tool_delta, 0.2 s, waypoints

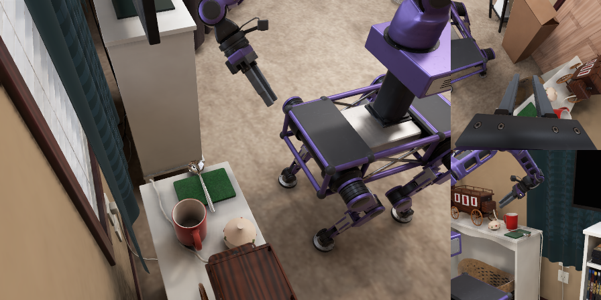R 112 592 661, 57 64 -52, -34 -40 -85, 28. Camera 825, 0 76 64, 100 0 0

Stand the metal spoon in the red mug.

R478520516520489470500
